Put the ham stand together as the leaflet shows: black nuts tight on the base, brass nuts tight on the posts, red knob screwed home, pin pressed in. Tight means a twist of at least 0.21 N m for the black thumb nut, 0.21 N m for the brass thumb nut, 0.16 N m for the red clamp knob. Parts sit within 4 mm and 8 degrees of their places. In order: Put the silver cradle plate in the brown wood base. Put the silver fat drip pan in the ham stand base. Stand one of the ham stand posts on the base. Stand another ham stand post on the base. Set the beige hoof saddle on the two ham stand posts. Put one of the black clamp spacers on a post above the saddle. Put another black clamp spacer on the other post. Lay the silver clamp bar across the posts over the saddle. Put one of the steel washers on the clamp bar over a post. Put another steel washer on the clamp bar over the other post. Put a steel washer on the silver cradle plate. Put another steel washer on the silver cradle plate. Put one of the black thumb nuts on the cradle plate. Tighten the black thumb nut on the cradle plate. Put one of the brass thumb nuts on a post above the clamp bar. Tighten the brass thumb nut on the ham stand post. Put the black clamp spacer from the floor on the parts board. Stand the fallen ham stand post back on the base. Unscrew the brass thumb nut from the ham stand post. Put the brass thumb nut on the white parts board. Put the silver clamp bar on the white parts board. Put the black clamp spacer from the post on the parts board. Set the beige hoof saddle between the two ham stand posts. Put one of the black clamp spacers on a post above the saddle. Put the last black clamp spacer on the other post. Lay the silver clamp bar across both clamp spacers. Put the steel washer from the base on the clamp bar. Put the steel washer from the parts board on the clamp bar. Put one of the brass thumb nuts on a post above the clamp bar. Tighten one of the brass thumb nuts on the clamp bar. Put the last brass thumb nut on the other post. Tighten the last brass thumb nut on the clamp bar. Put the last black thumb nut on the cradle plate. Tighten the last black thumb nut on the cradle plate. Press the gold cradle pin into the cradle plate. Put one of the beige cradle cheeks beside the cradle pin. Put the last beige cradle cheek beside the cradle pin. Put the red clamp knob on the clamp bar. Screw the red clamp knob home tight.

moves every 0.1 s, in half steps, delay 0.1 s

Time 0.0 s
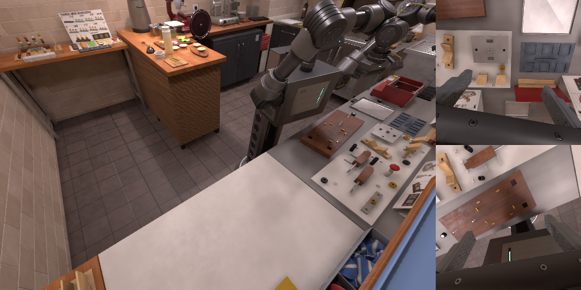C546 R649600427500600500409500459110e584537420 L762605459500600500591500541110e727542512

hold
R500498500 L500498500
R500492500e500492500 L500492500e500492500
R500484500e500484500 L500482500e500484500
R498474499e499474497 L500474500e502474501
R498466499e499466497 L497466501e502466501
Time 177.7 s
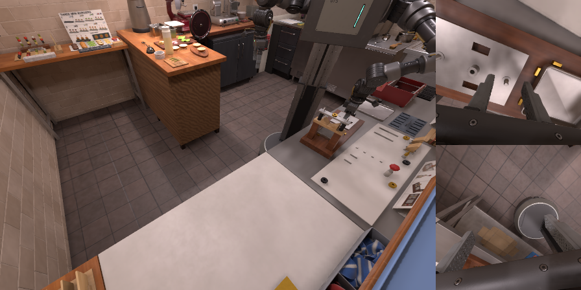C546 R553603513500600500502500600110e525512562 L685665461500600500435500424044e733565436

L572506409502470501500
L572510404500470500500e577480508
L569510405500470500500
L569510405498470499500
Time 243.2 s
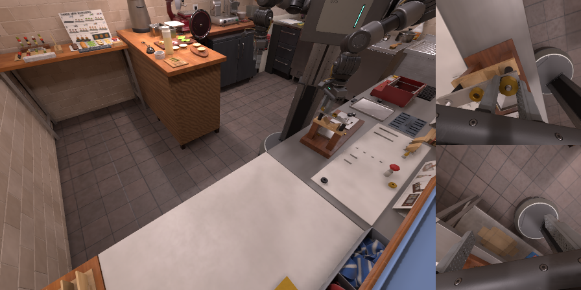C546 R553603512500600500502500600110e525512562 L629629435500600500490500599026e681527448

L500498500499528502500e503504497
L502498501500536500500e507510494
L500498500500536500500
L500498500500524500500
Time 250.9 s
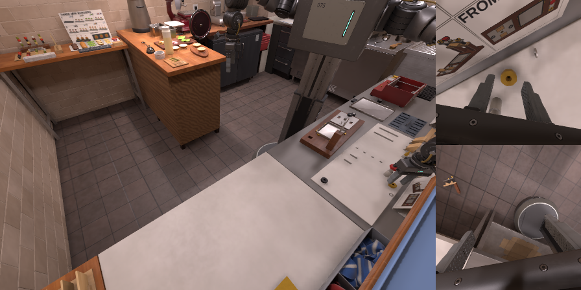C546 R517603500500600500524500597110e500512554 L696673361500600500400500510043e728557388

L500536500
L498530499
hold
L499506502
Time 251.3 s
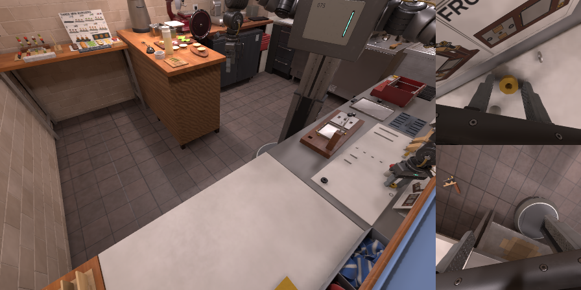C546 R517603499500600500524500597110e500512554 L696679361500600500400500510043e725561387

hold
L500500500500500500460
L500500500500500500460
L500500500500500500460
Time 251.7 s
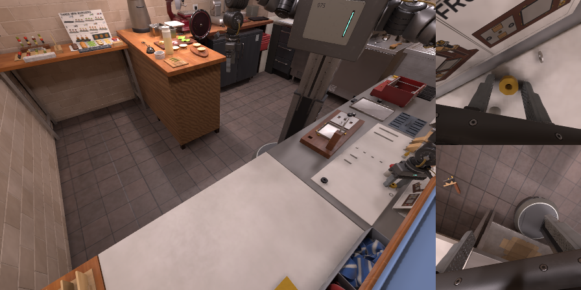C546 R517603499500600500524500597110e500512554 L696679361500600500400500510038e725561387

L500500500500500500469
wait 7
L498502499
hold
hold
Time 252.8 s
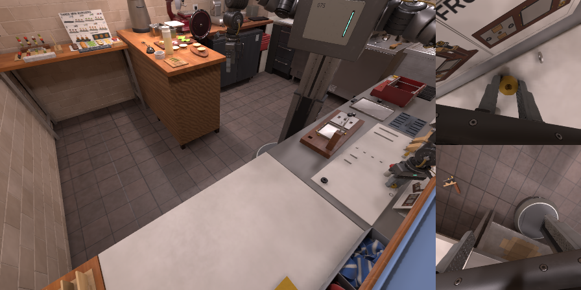C546 R517603499500600500524500597110e500512554 L696679361500600500400500510026e724561387

hold
L500482500
L497462503500498500500
L489430511500488500500
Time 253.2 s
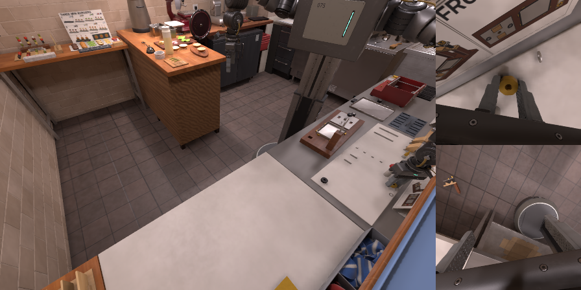C546 R517603499500600500524500597110e500512554 L696678360500600500400500510026e725561387

L477410525500476500500
L455396546500458500500
L437400563500444500500
L425406571500434500500e500462496
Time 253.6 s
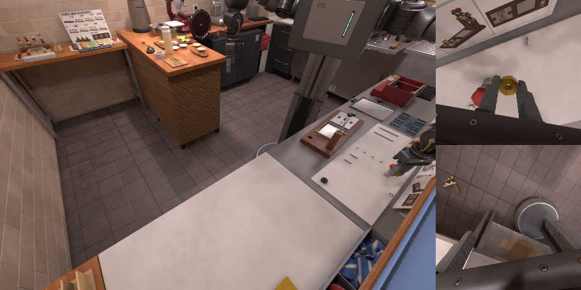C546 R517603499500600500524500597110e500512554 L690660367500600499401500489026e732552389

L424414575503430499500
L421418576503428499500
L420420578503426499500
L422420578502426501500
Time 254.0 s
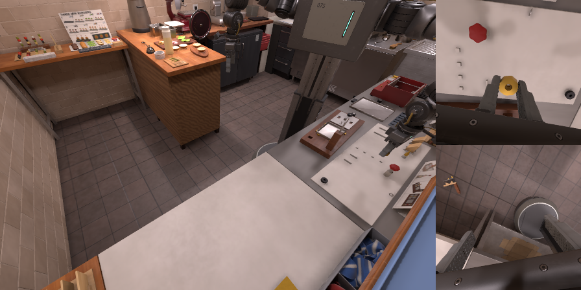C546 R517603499500600500524500597110e500512554 L677646379500600499413500451026e730546387

Re500498500 L422422578502426501500e428456475
L422424578503428499500e411438474
L421428576503428499500e394422478
L422436578503428499500e387432486
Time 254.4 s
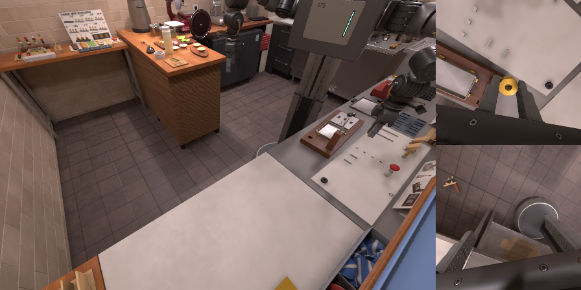C546 R517603499500600500524500597110e500512554 L660629395499600500451499413026e717538383

L423444576501428498500e387444490
L429462572503434499500e385450500
L441480560502444501500e403460503
L461502542502462501500e432484502
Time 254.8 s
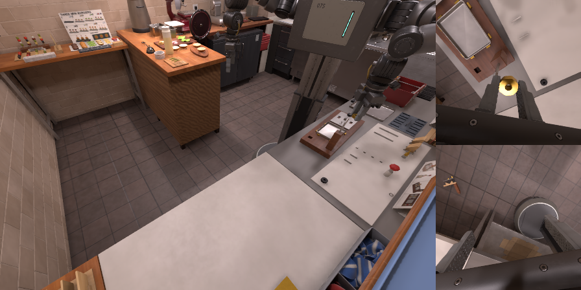C546 R517603499500600500524500597110e500512554 L646619409500600500495500400026e696526381

L479518524500478500500e457508500
L494520508
hold
hold
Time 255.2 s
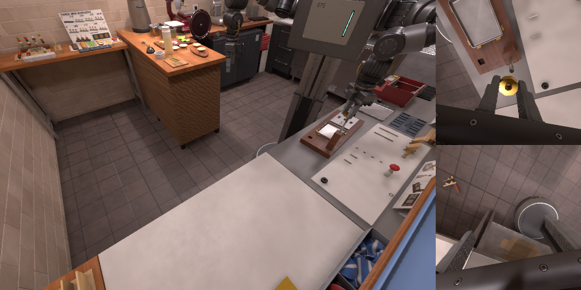C546 R517603499500600500524500597110e500512554 L642622414500600500509500400026e685526381

hold
hold
hold
L498480499
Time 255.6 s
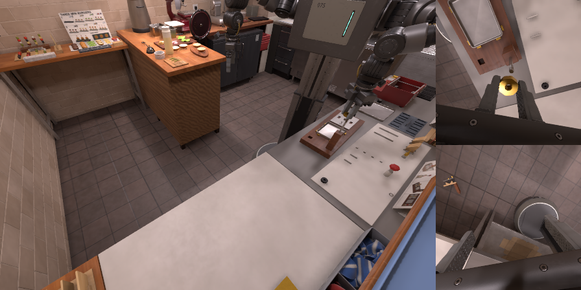C546 R517603500500600500524500597110e500512554 L642622414500600500509500400026e685526381

L503466493
L514480467500504500500
L527512440500508500500
L532556427502510501500
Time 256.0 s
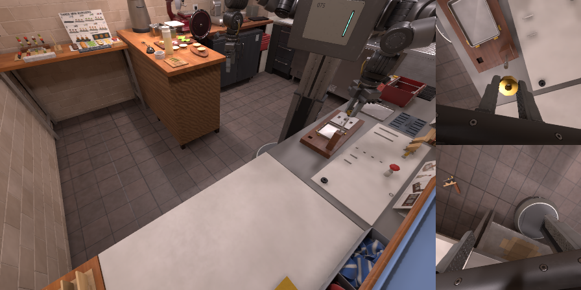C546 R516603500500600500524500597110e500512554 L643618410500600500507500400026e688523381

L532586429500510500500e549558492
L527604435500510500500e533566494
L523610438498510499500e521566496
L523610445497508501500e519568497
